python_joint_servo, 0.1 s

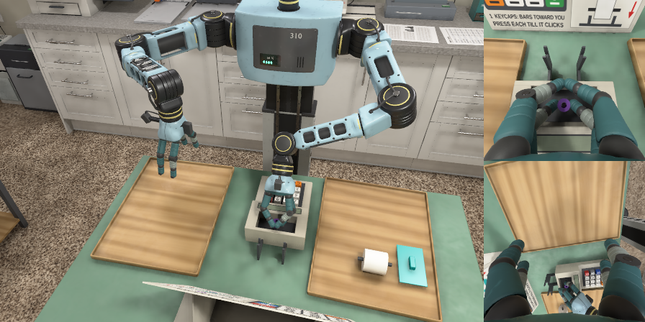R joints 88 50 -81 97 89 -97 -125, 497 -226 236, 0 0 -100, -99 13 0, 112, tips 19 -66 131, 19 66 131, -19 66 131, -19 -66 131. L joints 76 25 -107 101 -150 69 6, 540 55 76, 64 1 -77, 1 -100 0, 0, tips 19 7 130, 19 -6 130, -19 -16 131, -19 15 131. Torso joints 795. Base. Camera 1225 159 909, -73 -20 -66, -24 97 -4
right.servo_j([1.529, 0.868, -1.415, 1.697, 1.557, -1.699, -2.182])
right.gripper.move(0.112)
right.move_thumb(0.019, -0.066, 0.131)
right.move_index(0.019, 0.066, 0.131)
right.move_middle(-0.019, 0.066, 0.131)
right.move_ring(-0.019, -0.066, 0.131)
left.servo_j([1.334, 0.445, -1.863, 1.761, -2.616, 1.212, 0.106])
left.gripper.move(0.000)
left.move_thumb(0.019, 0.007, 0.130)
left.move_index(0.019, -0.006, 0.130)
left.move_middle(-0.019, -0.016, 0.131)
left.move_ring(-0.019, 0.015, 0.131)
torso.move(0.795)
base.move(0.000, 0.000, 0.000)

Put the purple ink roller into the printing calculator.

left.servo_j([1.327, 0.443, -1.867, 1.757, -2.625, 1.209, 0.111])
left.move_thumb(0.019, 0.004, 0.129)
left.move_index(0.019, -0.002, 0.128)
left.move_middle(-0.019, -0.009, 0.129)
left.move_ring(-0.019, 0.008, 0.129)
